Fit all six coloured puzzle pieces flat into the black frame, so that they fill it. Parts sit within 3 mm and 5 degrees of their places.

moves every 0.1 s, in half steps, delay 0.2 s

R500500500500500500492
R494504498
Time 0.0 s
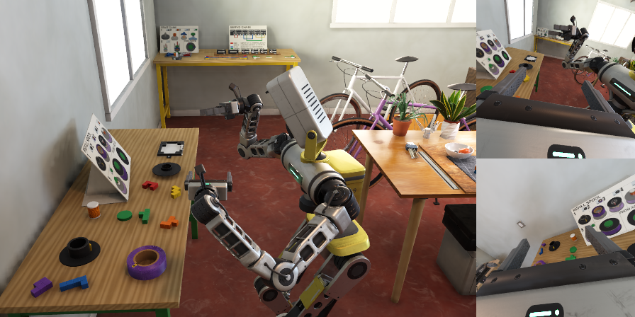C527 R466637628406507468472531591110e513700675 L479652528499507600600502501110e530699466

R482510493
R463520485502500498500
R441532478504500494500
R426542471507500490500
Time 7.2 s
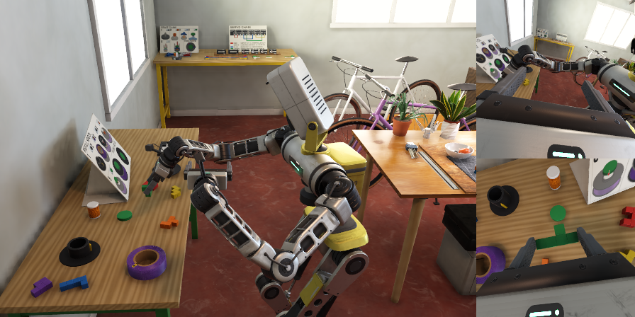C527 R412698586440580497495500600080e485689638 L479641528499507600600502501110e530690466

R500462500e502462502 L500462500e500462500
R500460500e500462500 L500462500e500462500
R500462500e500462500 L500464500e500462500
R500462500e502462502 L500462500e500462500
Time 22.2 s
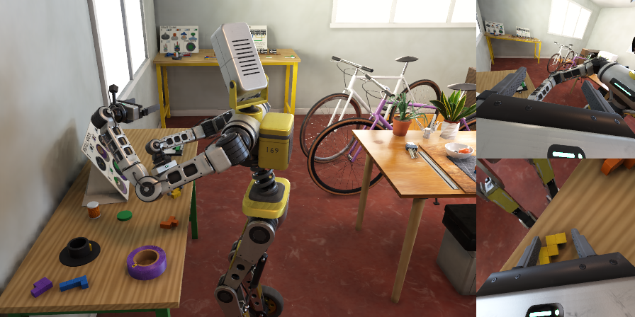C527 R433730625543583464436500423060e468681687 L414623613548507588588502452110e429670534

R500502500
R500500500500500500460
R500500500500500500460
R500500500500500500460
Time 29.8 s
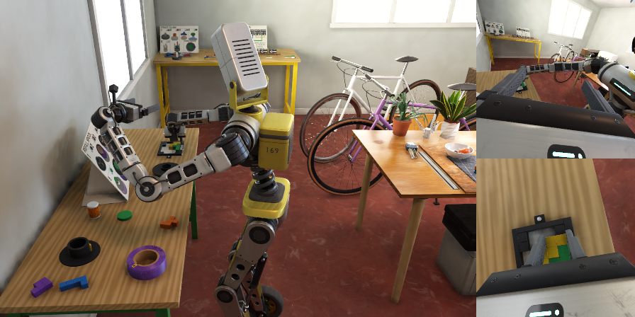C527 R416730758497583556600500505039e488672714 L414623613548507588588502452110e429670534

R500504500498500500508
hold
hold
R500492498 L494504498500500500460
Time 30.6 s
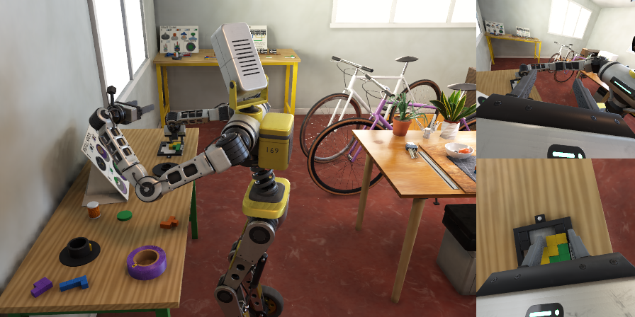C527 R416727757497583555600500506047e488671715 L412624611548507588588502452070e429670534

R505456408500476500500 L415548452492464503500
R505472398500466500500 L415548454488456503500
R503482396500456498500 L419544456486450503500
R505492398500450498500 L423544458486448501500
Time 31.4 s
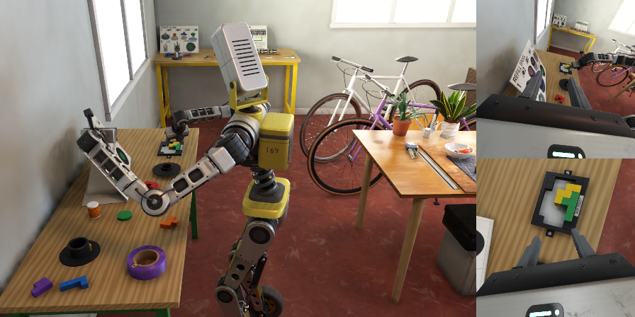C527 R418714717469583547584501554060e500669721 L378643592489525596599501511050e437671515

R503500402500446500500 L427542453486446495500
R503500402500446500500 L429542449486446493500
R505502400500446500500 L432542447487446491500e507496488
R507502398500446500500 L438546443489446489500
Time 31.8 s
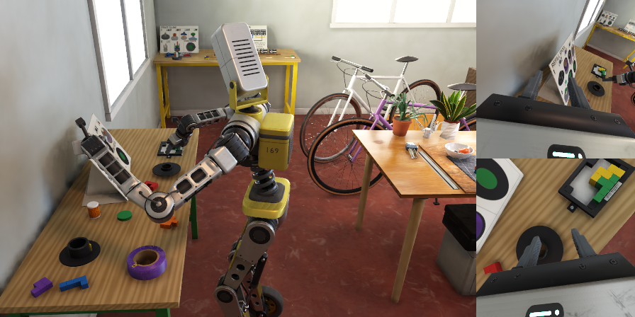C527 R419714696452582531555500584060e503670722 L361652581453536581587501550050e441670507

R507500400500448500500e488502495 L444548440489446489500
R507500400498448502500 L451550434489446487500
R507500398498446502500 L459552431491446485500
R509500398500446500500 L467554427493446485500
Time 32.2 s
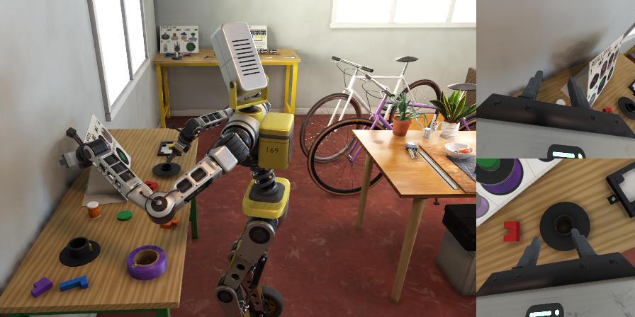C527 R420714673444582510517500599060e501671721 L348662568428546552559501580050e442669505

R509498400500446500500 L475556426495446486500
R509500398498446500500 L485556425497446486500
R511500401498448502500e461506479 L493556423497446486500
R513500401500448502500 L501556424499446484500
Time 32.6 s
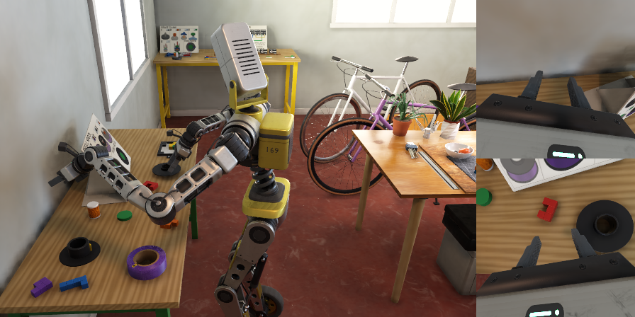C527 R423714651444582486475500597060e496673717 L342674552420557518522500597050e442670506

R513500401500446500500 L509554424501446484500
R513500401498446500500 L517552425501448484500e500502504
R515500401498448500500 L521554427503448484500e498486494
R515500401500448500500 L523554427505446486500e495474488
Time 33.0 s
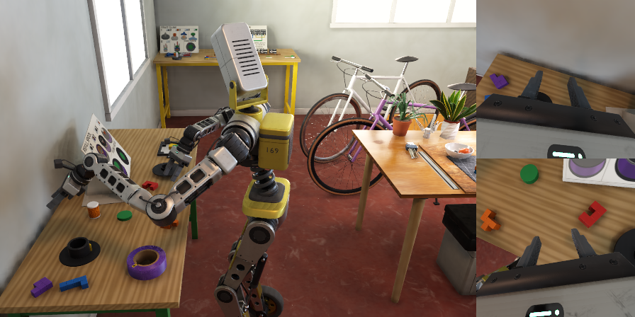C527 R425715628454581464439500579060e487675712 L343687535426566486482500598050e442673508

R515500403500446502500 L523554427507446486500e493470487
R517500401498448500500 L523556427509448487500e492478493
R515502397498452500500 L523560425509450489500e494484498
R513506397500460500500 L519564427509456491500e496494502
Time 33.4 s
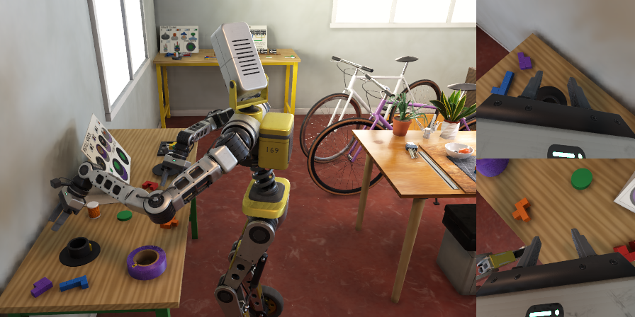C527 R429715606472581449412500548060e475676702 L348699519444574462444500583050e442669506

R511510403500470500500 L513564429507466492500e502506504
R508514416498482500500 L506560440504480494500
R507518434498490500500 L499550456502490498500
R503518456 L496538470502494500500e498500504
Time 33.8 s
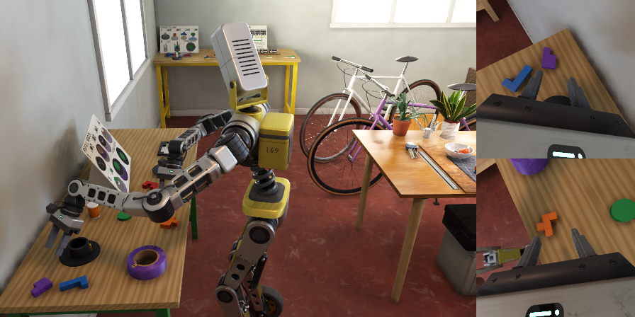C527 R432716584487581443403500522060e463676685 L351713503462580453422500562050e441668506

R500516476 L493524481e496494504
R499510488 L495510492e496496502
hold
L500500498
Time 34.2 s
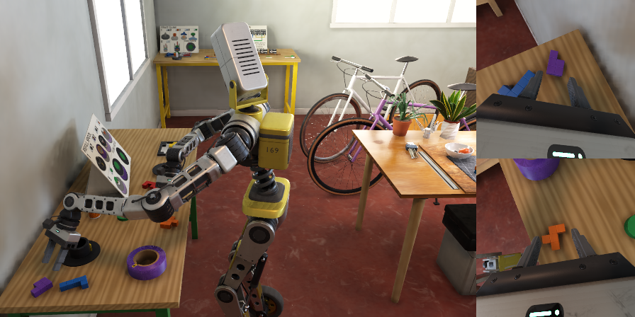C527 R432720575489581442402501519060e461679676 L350720496465581452419500559050e440668507

hold
L500500500
R498504498 L498504498
R497510492 L494510494
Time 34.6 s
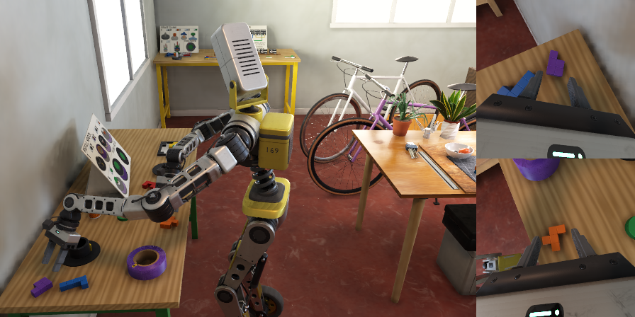C527 R432720575489581442402500520060e461679675 L350720496465580452420500559050e440668507

R497520482500502500500 L489518487
R496530472 L485530481500498500500
R494534471500502500500 L485536479e482498527
R496532478 L487534483e484496525
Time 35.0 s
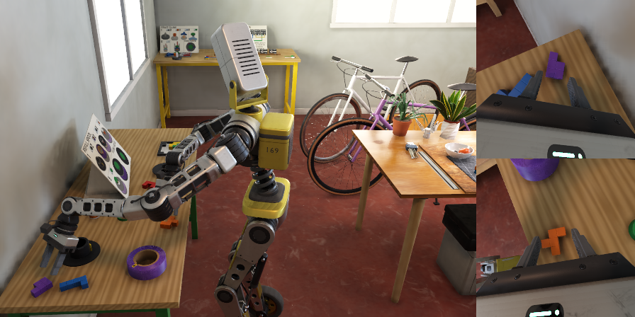C527 R432724572488581442402501520060e461680673 L349724494465581452419500559050e439668509

R497526488 L491524489
R498518494 L496516496
R498510496 L498508496
L500504498
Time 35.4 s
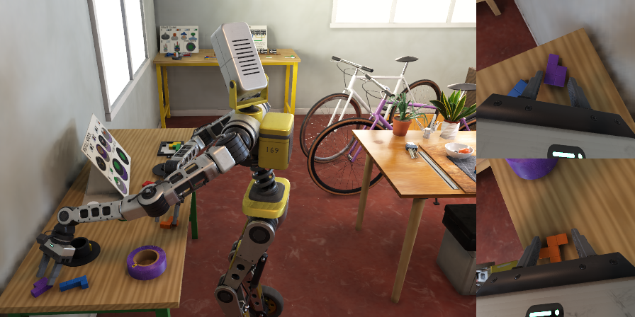C527 R431730568488581442402501521060e462683668 L346730491465581452419500559050e436668514

hold
R502500500500502500460 L500500500500500500460
R502500500500502500460 L500500500500500500460
R500500500500500500460 L500500500500500500490
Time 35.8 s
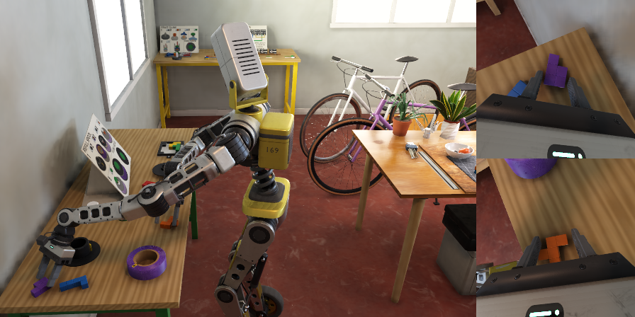C527 R430731568488581442402500521060e462683667 L346731491465581452419500559045e435669515

R500500500500500500490 L500500500500500500490
R500500500500500500490 L500500500500500500490
R500500500500500500490
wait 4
R500488500
R500470502
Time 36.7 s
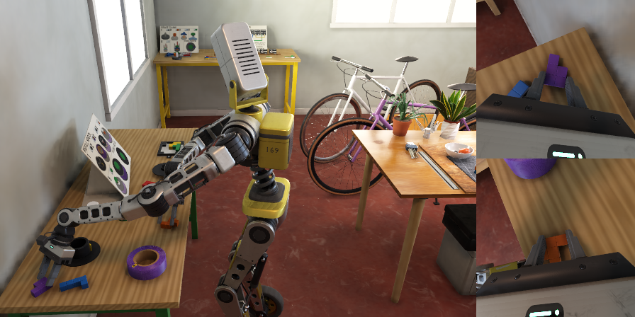C527 R431731568487581442402500522039e462683667 L346731491465581452419500559040e435669515

R497448512
R496432528
R492434556500504500500
R486446579500510500500
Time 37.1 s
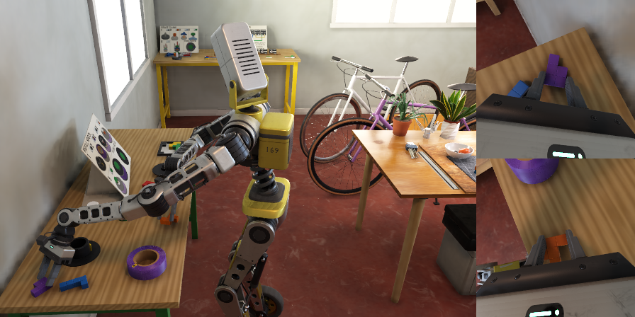C527 R430724569487581442402500522039e461681669 L346731491465581452419500559040e435669515

R483464593500514500500
R483478599500518500500
R483488603500522498500
R483496603500524498500
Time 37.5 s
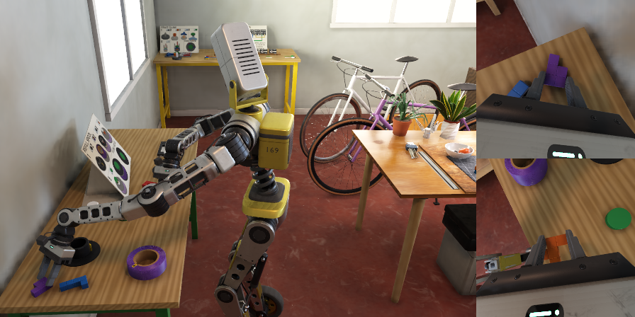C527 R428712585483580443404500529039e462675683 L346731491465581452419500559040e435669515

R483500601500526500500
R481500601502526500500
R481502603502526500500
R481500603500526500500
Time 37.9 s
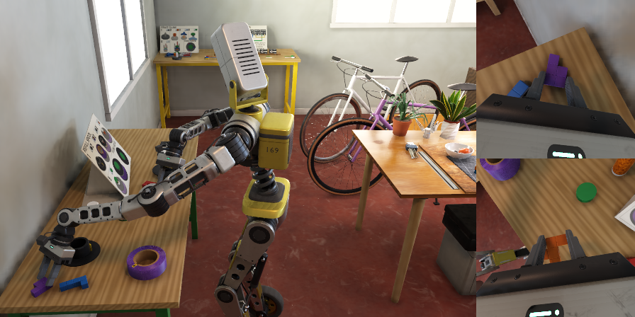C527 R424711608473580447411500546039e472673700 L346731491465581452419500559040e435669515

R483500603500526500500
R483502603500526500500
R483502603500526500500e551474542
R483500603500526498500
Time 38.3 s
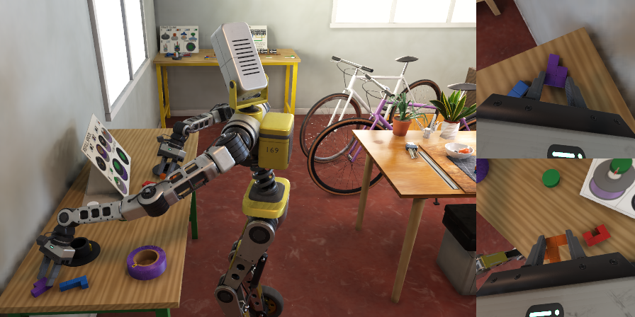C527 R420711628464581453420500561039e484670713 L346731491465581452419500559040e435669515

R483500603500526500500
R482500605502526500500
R482500605500526500500
R483500603500526500500
